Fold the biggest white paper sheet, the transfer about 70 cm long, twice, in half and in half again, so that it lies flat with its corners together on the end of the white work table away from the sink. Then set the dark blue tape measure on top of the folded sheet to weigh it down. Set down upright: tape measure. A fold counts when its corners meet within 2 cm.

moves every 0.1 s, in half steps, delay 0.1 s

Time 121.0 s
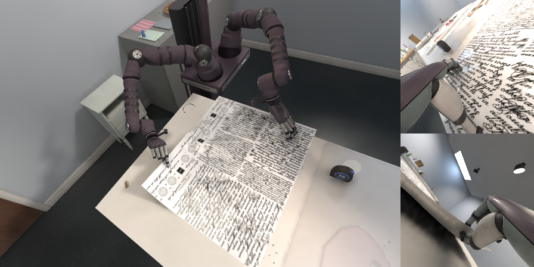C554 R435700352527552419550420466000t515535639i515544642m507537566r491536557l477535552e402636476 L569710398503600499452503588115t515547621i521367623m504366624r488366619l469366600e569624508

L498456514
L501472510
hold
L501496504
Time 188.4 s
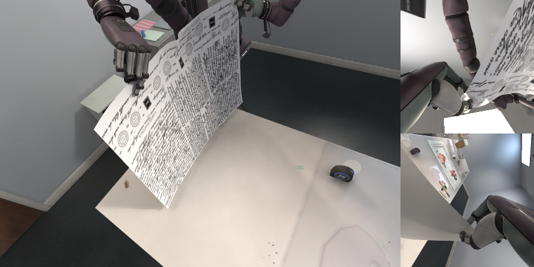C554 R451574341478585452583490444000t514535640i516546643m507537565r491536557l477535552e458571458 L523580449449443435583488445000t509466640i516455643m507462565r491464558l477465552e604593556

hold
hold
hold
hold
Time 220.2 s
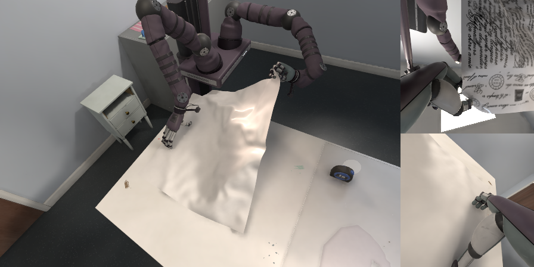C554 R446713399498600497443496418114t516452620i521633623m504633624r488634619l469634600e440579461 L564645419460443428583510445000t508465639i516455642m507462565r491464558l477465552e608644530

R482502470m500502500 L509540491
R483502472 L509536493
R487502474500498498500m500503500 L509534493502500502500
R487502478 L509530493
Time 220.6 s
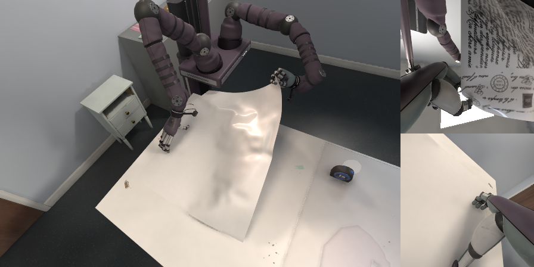C554 R443713394498600497443496418114t514452620i521633623m504632624r488634619l469634600e438581460 L566653417461444427583513445000t508465639i516455642m507462565r491464558l477465552e606649527

R488502480m499503500 L507526495
R488502484m499504499 L504520497500500502500
R493502491
Rt502501501 L502504502
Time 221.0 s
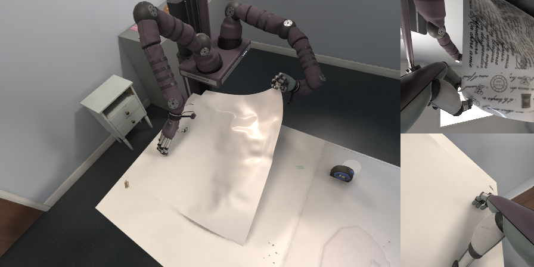C554 R441714389498600497444497417114t514452620i521633623m504634623r488634619l469634600e436583459 L568658416461444427583514445000t508465639i516455642m507462565r491464558l477465552e603654524

hold
hold
L500498502
Rt503501501m499501500
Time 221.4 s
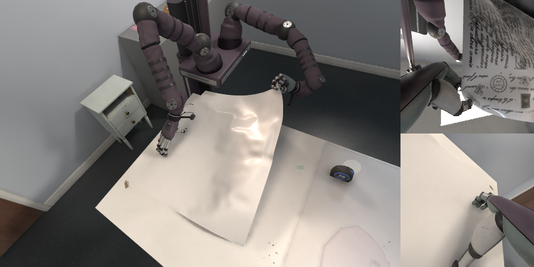C554 R441714389498600497444497417114t514452620i521633623m504635623r488634619l469634600e436583459 L568659416462444427583514445000t508465639i516455642m507462565r491464558l477465552e603654524

Rm499500500
hold
Rm500500501
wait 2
Rm500499501
L500496504
R506500499m499499501 L497492506499500496500
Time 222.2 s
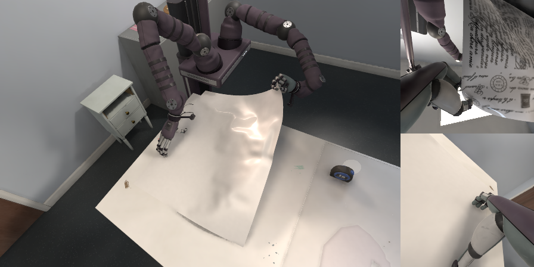C554 R441714389498600497444497417114t515452620i521633623m504634623r488634619l469634600e436583459 L568659415462444427583514445000t508465639i516455642m507462565r491464558l477465552e603654524

R513502496 L495486509497500494500
R519502490 L495482511495500491500
R522502489t503501502 L492480513493500489500
R524502487 L492480513491500489500
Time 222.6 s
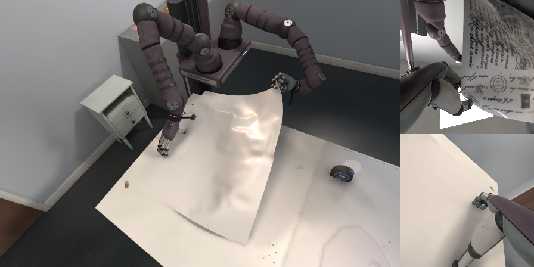C554 R442714388498600497444497417114t515452620i521633623m503634623r488634619l469634600e436583458 L567657416460444428583511445000t508465639i516455642m507462565r491464558l477465552e604652525

R526502485m501498501 L490480515492500487500
R528502483500504500500 L492482513492500487500
R530502484 L492486513490500487500
R532502484t505500500 L492490513490502485500
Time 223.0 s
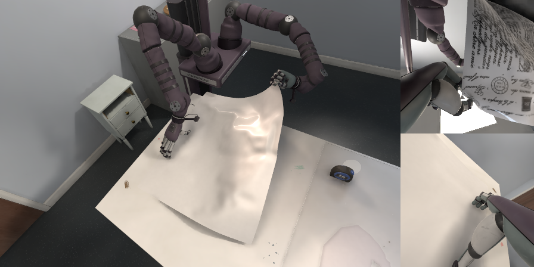C554 R446713385498600498444497417114t514452621i521633623m504634623r488634619l469634600e435585456 L566654418456443430584502445000t508465639i516455642m507462565r491464558l477465552e606648526

R530502482e503514478 L492492513490502485500
R530502482 L495496511490500485500
R532500482 L495500509488500484500
R532500482 L495502509488500482500
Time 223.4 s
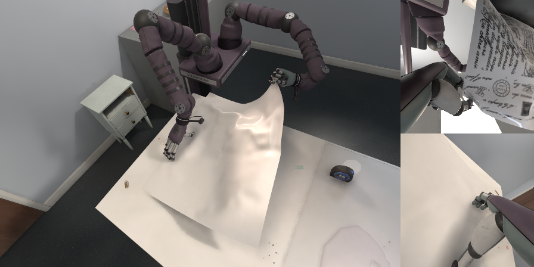C554 R452714382498600498443497418114t515452620i521633623m504634623r488634619l469634600e436587453 L564653420450443434583491445000t508465639i516455642m507462565r491464558l477465552e606644527

R533500480498502498500 L495504509488500482500
R533502480498504498500 L497504510488500482500
R530502482 L495506507488500482500
R528502483 L495504507488500482500
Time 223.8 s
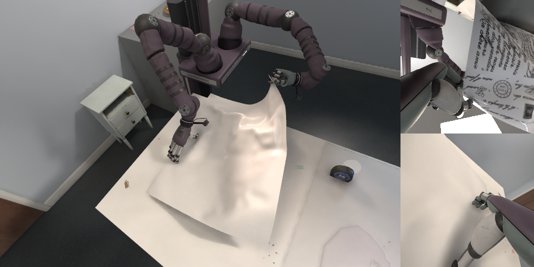C554 R457713378498600498443497418114t516452620i521633623m504633623r488634619l469634600e436590450 L563654422445444438582478446000t508465640i516455642m507462565r491464558l477465552e605642526

R526502483 L495504509488500482500
R524502485 L491506511488500482500
R522502487t503501501 L486508512488500482500
R520502488 L480508516490500483500
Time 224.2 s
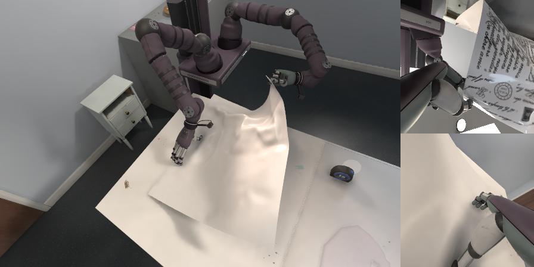C554 R462713374499600498442497418114t516452620i521633623m504633623r488634619l469634600e436593446 L562655423438446443578464449000t508465640i516455642m507462565r491464558l477465552e605638526

R517502492 L477510519490500483500
L477514521490500483500
Rm500500501 L475514521490502485500
L473514521490502485500e506488513
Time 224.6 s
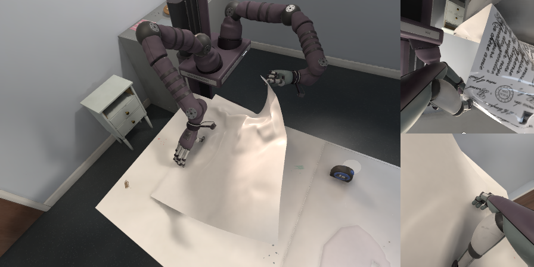C554 R465713373499600498442497418114t515452620i521633623m504633623r488634619l469634600e437594445 L558657426433449446575455451000t508465640i516455642m507462565r491464558l477465552e606635528

L471512523490500485500
L471514523490500485500
L471514523492500487500
L471512523491500489500
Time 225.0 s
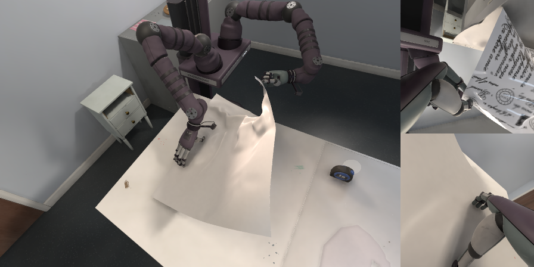C554 R465713373499600497442497418114t515452620i521633623m504633623r488634619l469634600e437594445 L553660429429452449570445454000t508465640i516456642m507462565r491464558l477465552e607632530

L471510521493500489500
R500502502500502500500 L473510521493500489500
L478510517495500491500
L484506514
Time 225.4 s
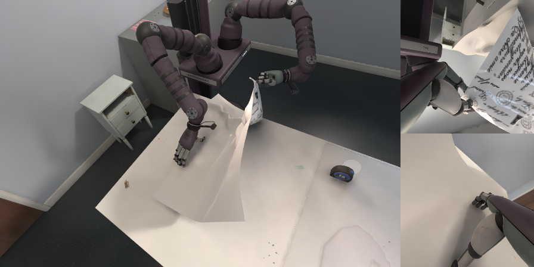C554 R465713373498600497442497419114t516452620i521633623m504633623r488634619l469634600e437594445 L547663433425455451565438457000t508465640i516456642m507462565r491464558l477465552e608628532

L493502507498500498500
Rt502501502m499500501
hold
hold
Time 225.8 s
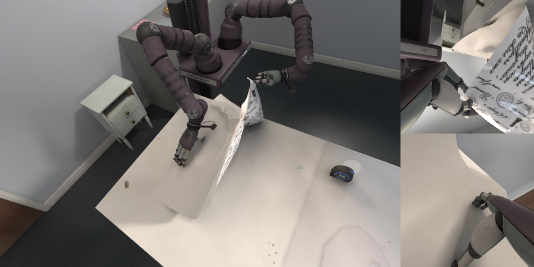C554 R465713373498600498442497419114t516452620i521633623m504634623r488634619l469634600e437594445 L546664434425455452565436458000t508465640i516456642m507462565r491464558l477465552e608628533

hold
Rm500499500
Rt502501500 L500498502
hold
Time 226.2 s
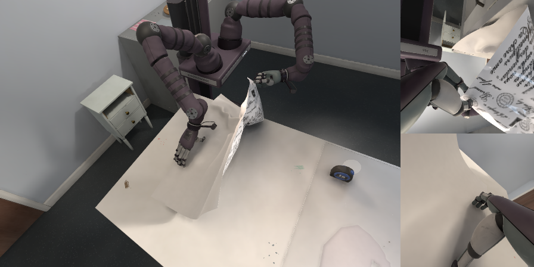C554 R465713373499600498442497419114t516452621i521633623m504634623r488634619l469634600e437594445 L546664434425455452565436458000t508465640i516456642m507462565r491464558l477465552e608628532

Rt502501500
R500500502 L498498502
hold
hold
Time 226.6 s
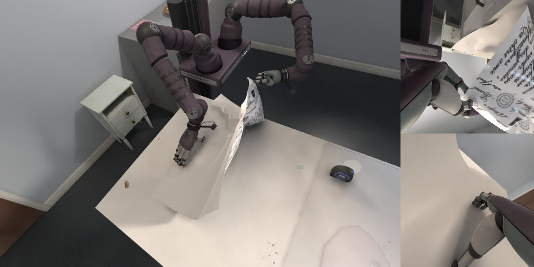C554 R465714373498600498442497419114t516452620i521633623m504634623r488634619l469634600e437594445 L546664434425455452565436458000t509465640i516456642m507462565r491464558l477465552e608628532

Rt501501501
Rm500500501
hold
hold
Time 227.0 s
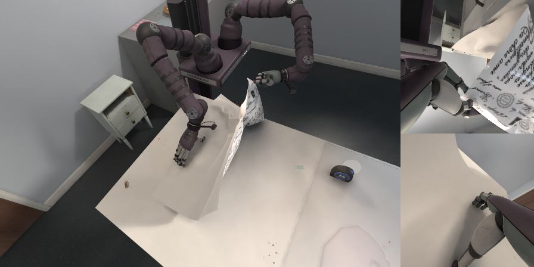C554 R465714373498600498442497419114t515452620i521633623m504634623r488634619l469634600e437594445 L546664434425455452565436458000t509465640i516456642m507462565r491464558l477465552e608628532

hold
hold
hold
Rt501501502
hold
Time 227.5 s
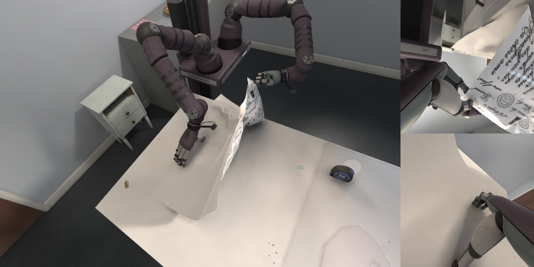C554 R465714373498600498442497419114t515452620i521633623m504634623r488634619l469634600e437594445 L546664434425455452565436458000t509465640i516456642m507462565r491464558l477465552e608628532

Rm500499501
hold
hold
Rt501500500
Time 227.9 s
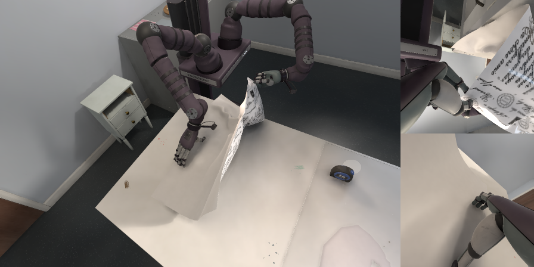C554 R465713373499600498442498419114t515452621i521633623m504634623r488634619l469634600e437594445 L546664434425455452565436458000t509465640i516456642m507462565r491464558l477465552e608628532

hold
hold
hold
hold
Rt501500500
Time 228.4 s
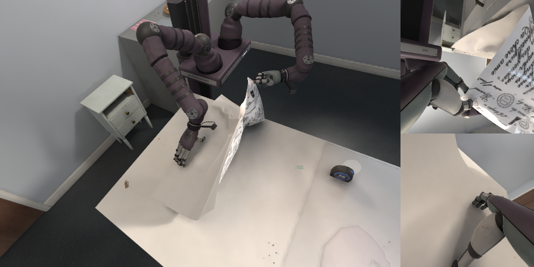C554 R465713373498600498442497419114t515452621i521633623m504634623r488634619l469634600e437594445 L546664434425455452565436458000t509465640i516456642m507462565r491464558l477465552e608628532

hold
hold
L506488501503500504500
L512478497505500509500
L519468494508500513500
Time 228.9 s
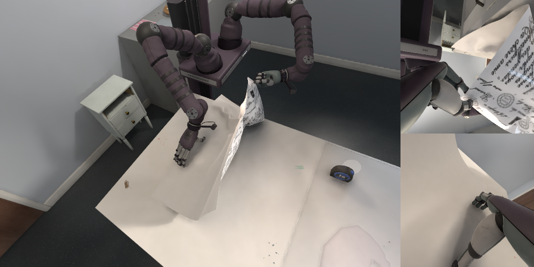C554 R465713373498600498442497419114t515452620i521633623m504634623r488634619l469634600e437594445 L546664434425455452565437458000t509465640i516456642m507462565r491464558l477465552e608628532

L521464495510500515500
L523460493512500518500
L525458491512500520500
Rt501500500 L528456489513500522500
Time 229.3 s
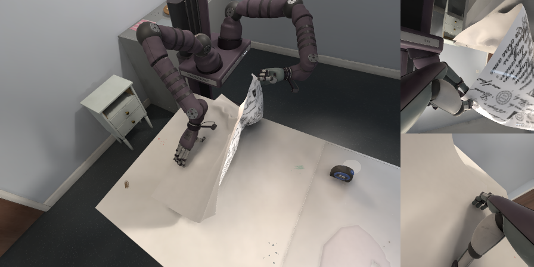C554 R465713373498600498442497419114t515452620i521633623m504634623r488634619l469634600e437594445 L550658432429452449570445454000t509465640i516456642m507462565r491464558l477465552e608629532

Rm499498501 L528454489515500522500
L528456489515500522500
L528456489515500524500
L528458489513500524500
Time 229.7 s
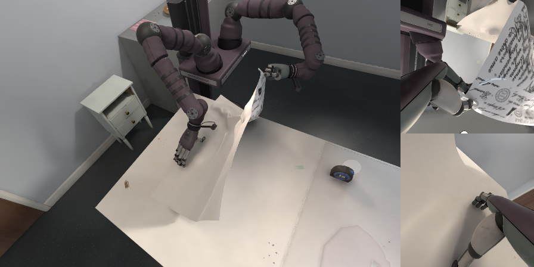C554 R465713373498600498442497419114t515452620i521633623m504633623r488634619l469634600e437594445 L555650429435448444576459449000t509465640i516456642m507462565r491464558l477465552e608630532

L526458489513500524500
Rm500499501 L523462491513500522500
Rt501501500 L521464491513500522500
L519468492514500520500
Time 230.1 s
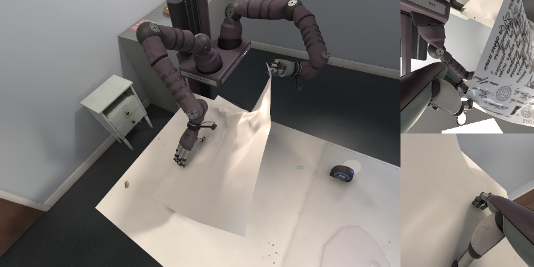C554 R465713373498600498442497419114t515452620i521633623m504633623r488634619l469634600e437594445 L560642427443445439581475447000t509465640i516456642m507462565r491464558l477465552e609632532

L517470494512500518500
L515474494510500515500
L513478496508500513500
L506486499505500509500
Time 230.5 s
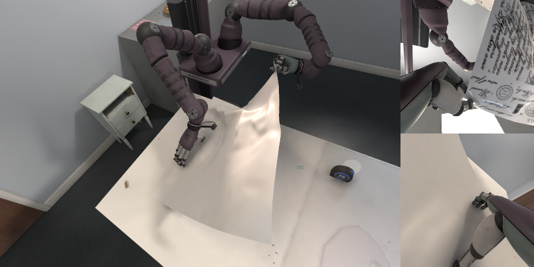C554 R465714373498600497442497419114t515452619i521633623m504633623r488634619l469634600e437594445 L564637424449444435583489445000t509466640i516456642m507462565r491464558l477465552e609633532

Rt502501501
hold
hold
hold
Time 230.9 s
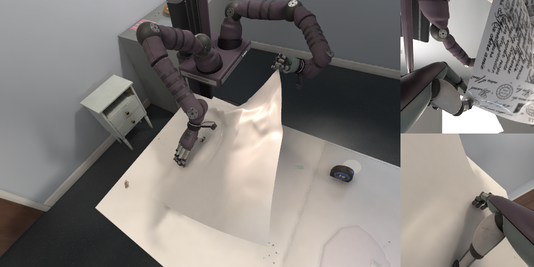C554 R465714373498600497442497419114t515452619i521633623m504633623r488634619l469634600e437594445 L565636424451443433583493445000t509466640i516456642m507462565r491464558l477465552e609633533

Rt503500501
hold
hold
Rt503501501
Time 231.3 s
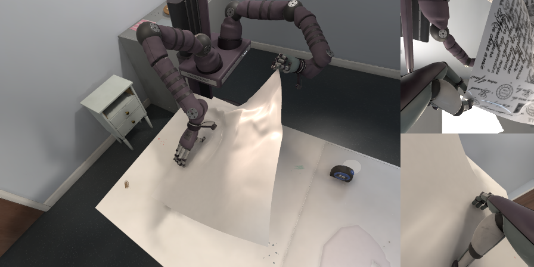C554 R465713373498600497442497419114t516452620i521633623m504633624r488634619l469634600e437594445 L565636424451443433583493445000t509466640i516456642m507462565r491464558l477465552e609633533

hold
Rm499500500
hold
hold
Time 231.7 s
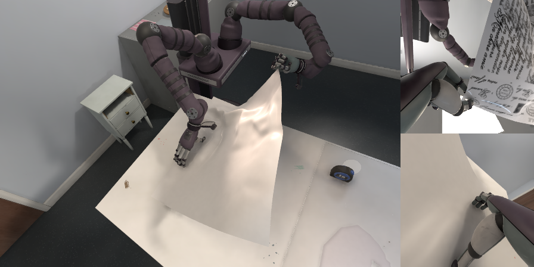C554 R465713373498600498442497419114t516452620i521633623m504633623r488634619l469634600e437594445 L565636424451443433583493445000t509466640i516456642m507462565r491464558l477465552e609633533

Rt502501501
hold
hold
hold
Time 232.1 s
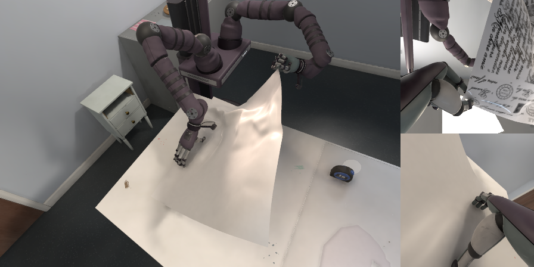C554 R465713373498600498442497419114t516452620i521633623m504633623r488634619l469634600e437594445 L565636424451443433583493445000t509466640i516456642m507462565r491464558l477465552e609633533

hold
Ri501500500
hold
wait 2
Rm500500501
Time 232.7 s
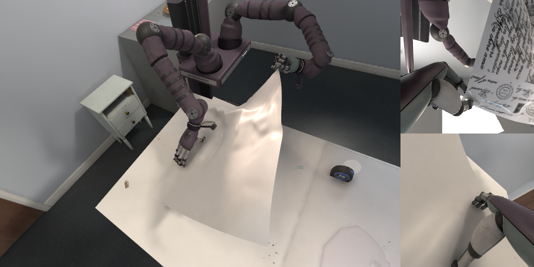C554 R465713373498600498442497419114t516452620i521633623m504633623r488634619l469634600e437594445 L565636424451443433583493445000t509466640i516456642m507462565r491464558l477465552e609633533

hold
hold
hold
Ri499500500
hold
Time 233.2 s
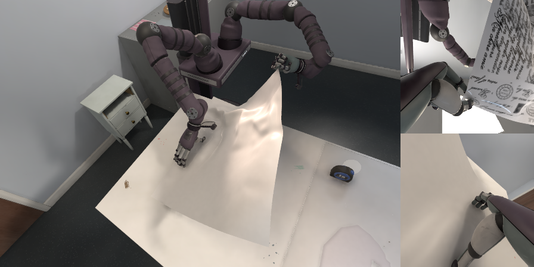C554 R465713373498600498442497419114t516452620i521633623m504633624r488634619l469634600e437594445 L565636424451443433583493445000t509466640i516456642m507462565r491464558l477465552e609633533

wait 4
Rt502501502
hold
hold
Rt502501501
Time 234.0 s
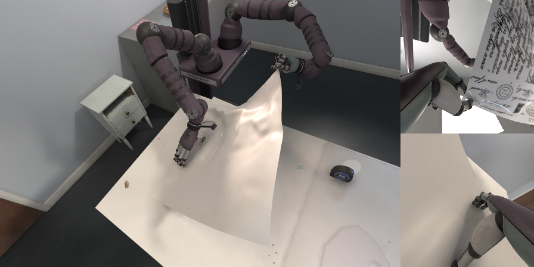C554 R465713373498600498442497419114t516452621i521634623m504634624r488634619l469634600e437594445 L565636424451443433583493445000t509466640i516456642m507462565r491464558l477465552e609633533

hold
Rt501500500
Rm499500500
hold
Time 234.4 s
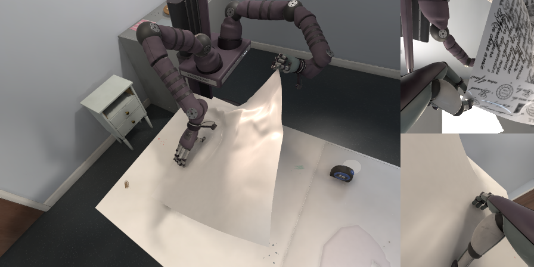C554 R465713373498600498442497419114t516452620i521634623m504634624r488634619l469634600e437594445 L565636424451443433583493445000t509466640i516456642m507462565r491464558l477465552e609633533

hold
hold
hold
hold
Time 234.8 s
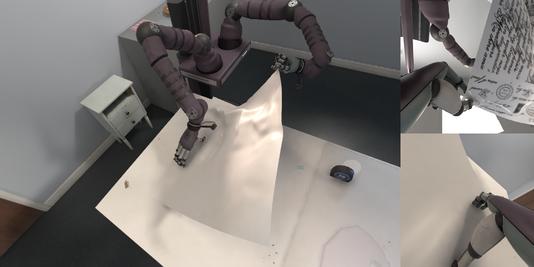C554 R465713373498600498442497419114t516452620i521634623m504634623r488634619l469634600e437594445 L565636424451443433583493445000t509466640i516456642m507462565r491464558l477465552e609633533

hold
Rt501500500
hold
Rm500499500
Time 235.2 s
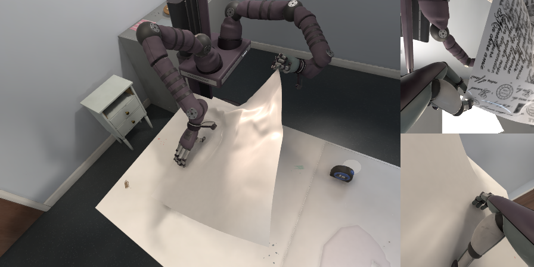C554 R465713373498600498442497419114t516452620i521634623m504634623r488634619l469634600e437594445 L565636424451443433583493445000t509466640i516456642m507462565r491464558l477465552e609633533

Rm500499500
Rt501501500m500500501
Rm500500501
Ri501500500
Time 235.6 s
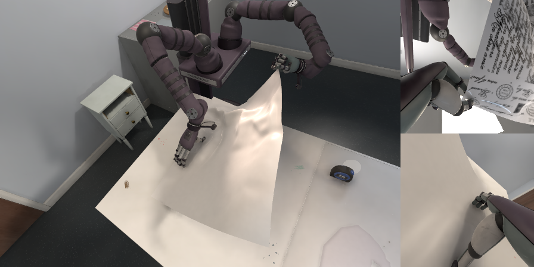C554 R465714373498600498442497419114t515452620i521634623m504633623r488634619l469634600e437594445 L565636424451443433583493445000t509466640i516456642m507462565r491464558l477465552e609633533

hold
Rt502500501
Rt503500501
hold
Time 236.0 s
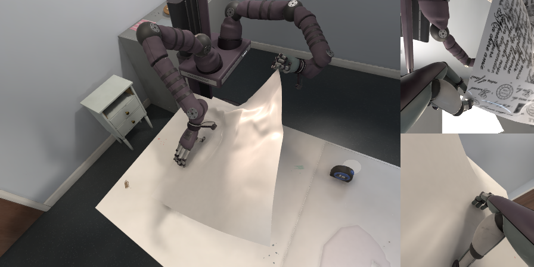C554 R465714373498600497442497419114t515452620i521634623m504634623r488634619l469634600e437594445 L565636424451443433583493445000t509466640i516456642m507462565r491464558l477465552e609633533

hold
hold
hold
hold
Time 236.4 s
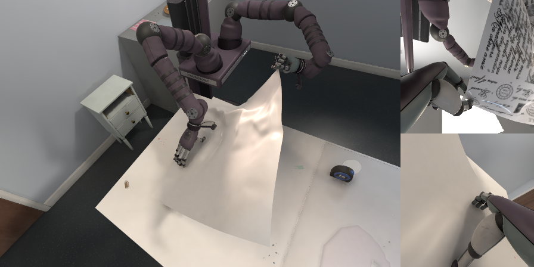C554 R465713373498600498442497419114t516452620i521634623m504633623r488634619l469634600e437594445 L565636424451443433583493445000t509466640i516456642m507462565r491464558l477465552e609633533

Rm499500500
hold
hold
hold
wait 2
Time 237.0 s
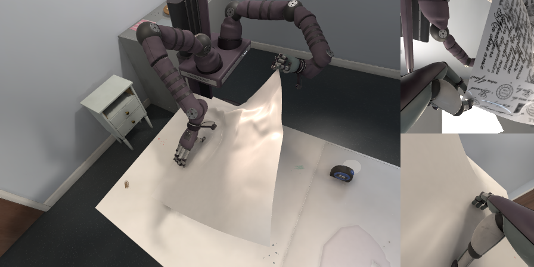C554 R465713373498600498442497419114t516452620i521634623m504633623r488634619l469634600e437594445 L565636424451443433583493445000t509466640i516456642m507462565r491464558l477465552e609633533

Ri499500501
Rm499501501
hold
Rt502501501
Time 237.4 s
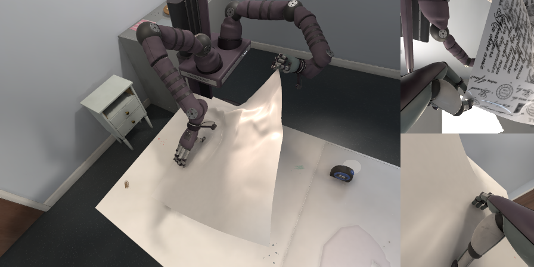C554 R465713373498600498442497419114t516452620i521634624m504633623r488634619l469634600e437594445 L565636424451443433583493445000t509466640i516456642m507462565r491464558l477465552e609633533

Ri500499500
hold
hold
Rm499501500
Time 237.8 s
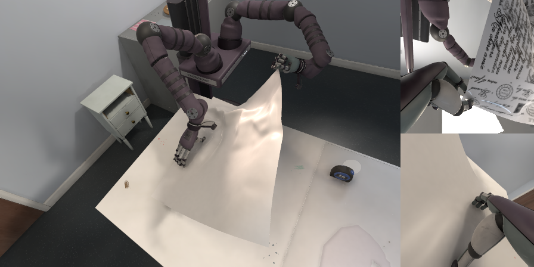C554 R465713373498600497442497419114t516452620i521633624m504634624r488634619l469634600e437594445 L565636424451443433583493445000t509466640i516456642m507462565r491464558l477465552e609633533

hold
Ri501500500
hold
Ri501500499
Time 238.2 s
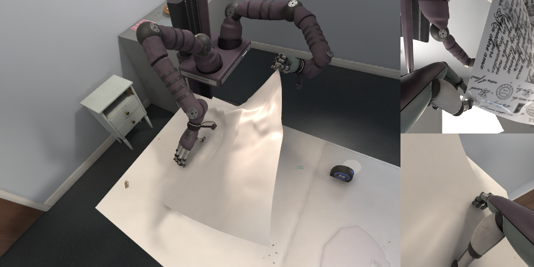C554 R465713373498600498442497419114t516452620i521633624m504634624r488634619l469634600e437594445 L565636424451443433583493445000t509466640i516456642m507462565r491464558l477465552e609633533

hold
R496502503 L500502502500500502500
R491502509t501501501m500500499 L500510502501500504500
R484502512i499500501 L500518500503500504500
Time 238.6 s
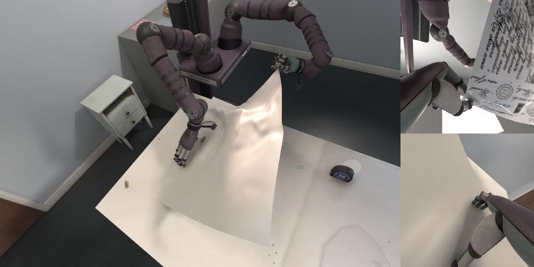C554 R465713373498600497442497419114t516452620i522633623m504634623r488634619l469634600e437594445 L565636424452443433583494445000t509466640i516457642m507462565r491464558l477465552e609634532

R478502515 L500526498503500506500
R474502517 L502530498505500507500
R471502521m499500501 L502534496505500509500
R469500522 L504534497507500509500
